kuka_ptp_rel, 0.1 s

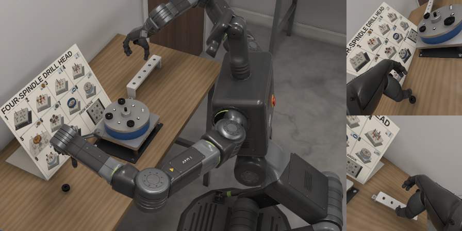R joints 125 52 -91 122 -103 93 -97, 471 -198 182, 0 1 -100, 97 -25 0, 59, tips 15 10 124, 24 84 125, 6 84 125, -10 40 66, -22 39 60. L joints 114 62 -98 86 119 -66 -39, 549 308 112, 0 0 -100, -53 85 0, 43, tips 15 -18 124, 24 -76 125, 6 -76 126, -10 -40 66, -21 -39 60. Torso joints 183. Camera -45 1357 1391, 17 -71 -68, -97 -23 0

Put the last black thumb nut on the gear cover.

R: GRIP(59.2)
L: PTP_REL {A1 -1.62, A2 0.00, A3 0.47, A4 -2.87, A5 0.70, A6 -0.43, A7 -3.20}
L: GRIP(44.7)
